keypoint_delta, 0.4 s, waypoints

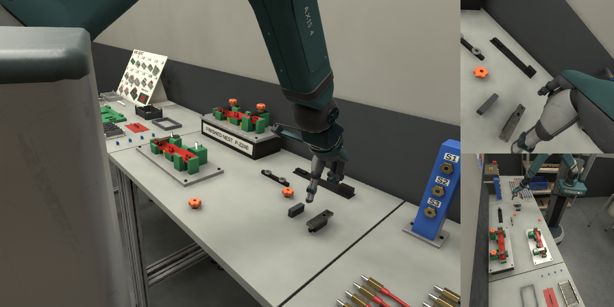R 228 349 579, 0 100 -1, 76 1 64, 66, tips 15 -10 123, 15 99 126, 6 43 74. Base. Camera 445, 1 42 91, 100 -3 0

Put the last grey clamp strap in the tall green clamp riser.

R503574500497501500505500504i500504498m500500500 B500500500
